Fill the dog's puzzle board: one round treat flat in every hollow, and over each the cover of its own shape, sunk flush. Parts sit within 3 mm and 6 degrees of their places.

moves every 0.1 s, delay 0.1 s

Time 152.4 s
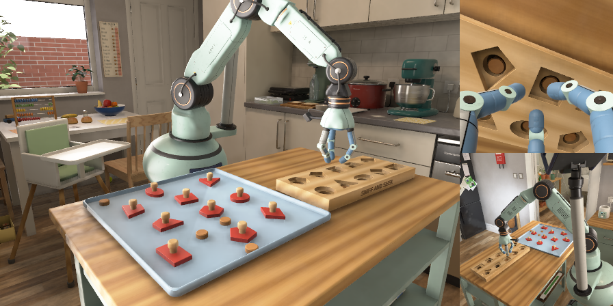C515 R575568483500600500589500546030t500477646i520511647m481511646e514455520

R465496468t500499500i501500500
R463499468
R461500468
R462500467
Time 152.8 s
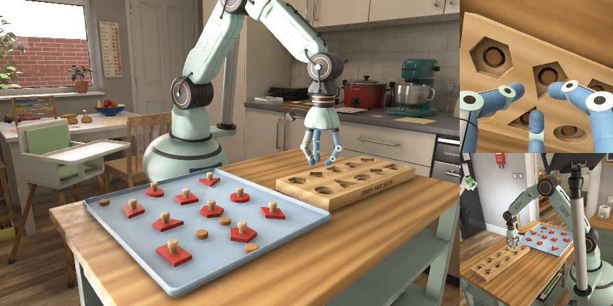C515 R562567471500600500589500546031t500476647i521512647m480512646e508453517

R464500467i500501500
R463501465
R462501465
R461502465
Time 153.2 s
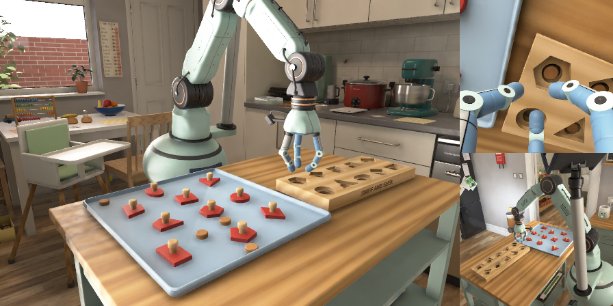C515 R543567454500600501589500546032t500476647i521512647m480512646e500453510

R462502467
R461501467
R461501467
R462501467
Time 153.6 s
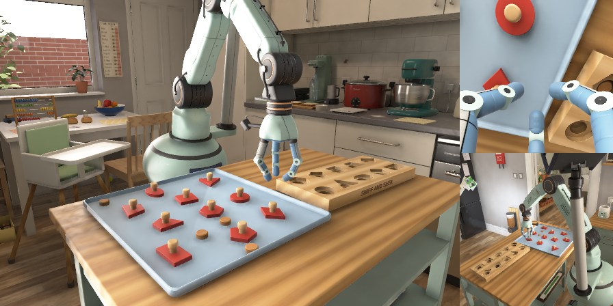C515 R528567441500600501589500546032t500476647i521512647m480512646e496455505

R462499466
R462499466
R463501467
R466505470
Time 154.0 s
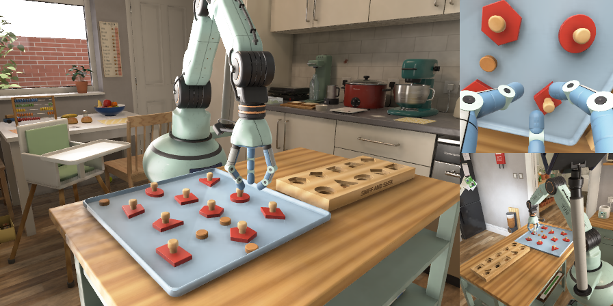C515 R509567425500600501589500546032t500476647i521512647m480512646e488460495

R471510474
R481515483
R490519492
R496518498
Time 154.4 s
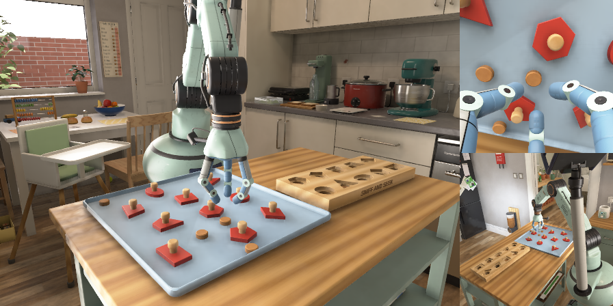C515 R499571416500600501589500546032t500476647i521512647m480512646e485464489

R500513500
hold
hold
R500500500
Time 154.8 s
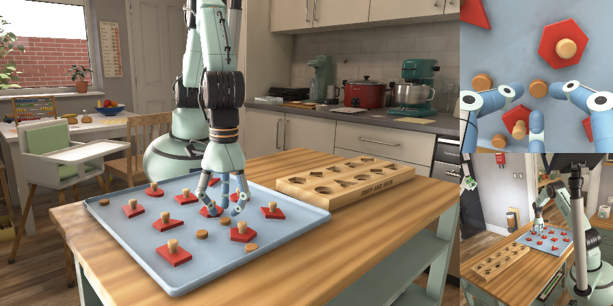C515 R498577415500600500589500546032t500476647i521512647m480512646e485467487

hold
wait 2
R501503501
R502507501
R502510501
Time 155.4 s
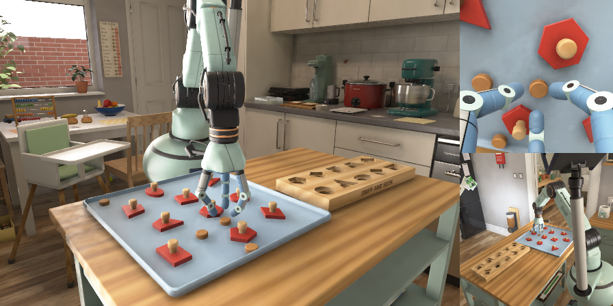C515 R498578416500600500589500546032t500476647i521512647m480512646e486467487

R501511500
R500510500
R500508500
R500505500
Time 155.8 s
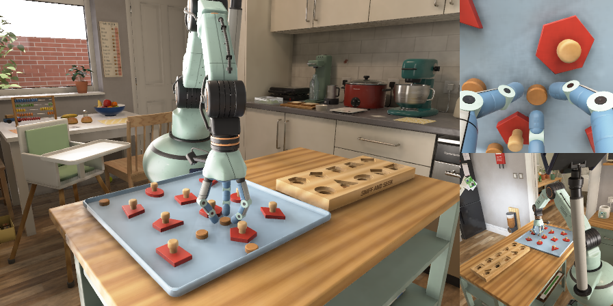C515 R498582416500600500589500546032t500476647i521512647m480512646e486469485

R500503500
hold
hold
Rt500505500i496497500m503498500
hold
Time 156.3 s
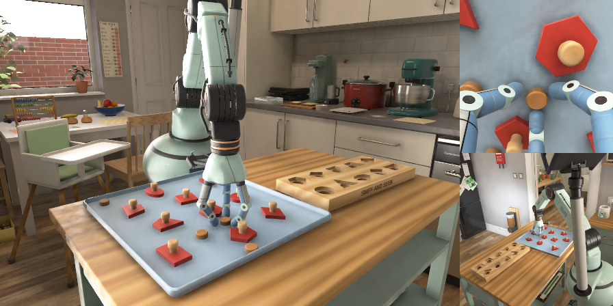C515 R498583416500600500589500546032t500476647i521512647m480512646e486470485

Rt500505500i496497500m503498500
Rt500505500i496497500m504498500
Rt500505500i496497500
Rt500501499i498499499m501499499
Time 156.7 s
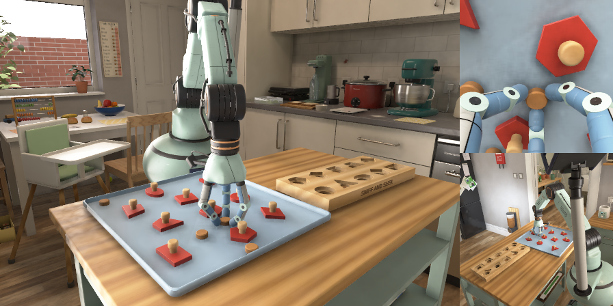C515 R498583416500600500589500546022t500482647i517510647m483510647e486470485

Rt500504498i494497497m505497498
R500498500t500507496i490494494m509494495
R500492500t500509496i489494494m511494495
R501484500
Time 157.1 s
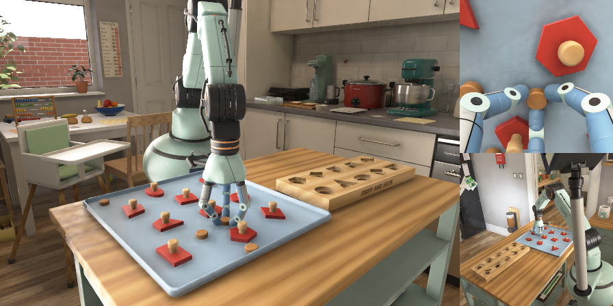C515 R498583416500600500589500546021t500482647i516509646m483510646e486469485

R502477501i490494495
R507474506
R516474514500499500500
R525479522500498500500
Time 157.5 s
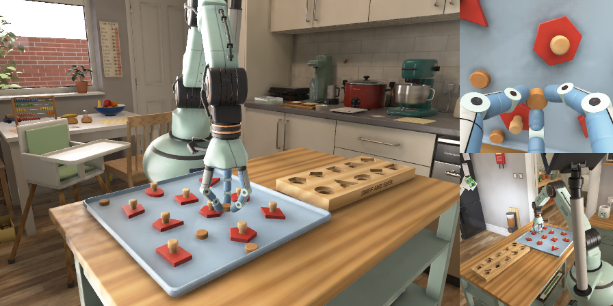C515 R500574417500600500589500546020t500483646i515509646m484509646e486465489

R533485529500497500500
R537492532
R539496534501498500500
R539498534501497500500
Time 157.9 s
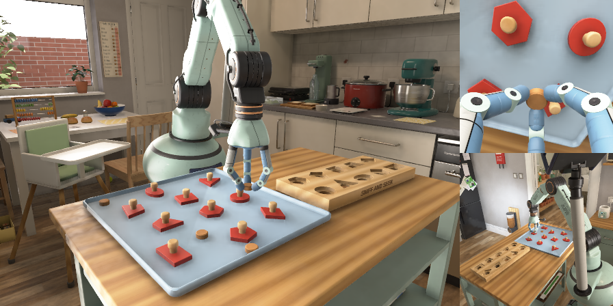C515 R515567430500600499587501549020t500483646i515509646m484509646e492456500

R540499533501497499500
R540500532501497499500
R540499533500497500500
R539499534500497500500
